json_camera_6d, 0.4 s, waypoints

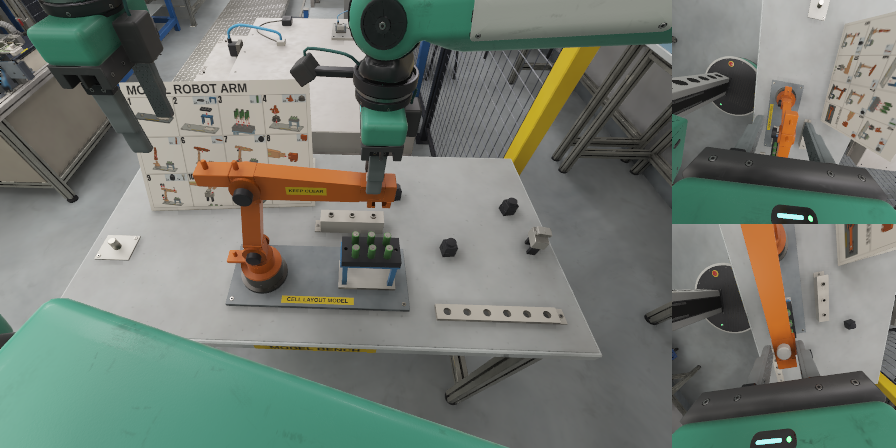R 54 -71 454, 0 62 79, 3 -79 62, 34. L -219 -119 372, 0 61 79, 4 -79 61, 58. Base. Head 17 52. Camera 623, 0 -61 -79
{"right": {"position": [0.054, -0.071, 0.454], "rotation": [-1.000, -0.023, 0.021, 0.031, -0.788, 0.615], "gripper": 0.034}, "left": {"position": [-0.219, -0.119, 0.372], "rotation": [-0.999, -0.032, 0.024, 0.040, -0.790, 0.611], "gripper": 0.058}, "base": [0.000, 0.000, 0.000], "head": [0.296, 0.906]}

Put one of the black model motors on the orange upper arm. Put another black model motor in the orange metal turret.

{"right": {"position": [0.069, -0.083, 0.438], "rotation": [-0.999, -0.030, 0.013, 0.032, -0.789, 0.614], "gripper": 0.048}, "left": {"position": [-0.199, -0.146, 0.419], "rotation": [-0.999, -0.036, 0.025, 0.044, -0.787, 0.615], "gripper": 0.054}, "base": [0.000, 0.000, 0.000], "head": [0.294, 0.906]}
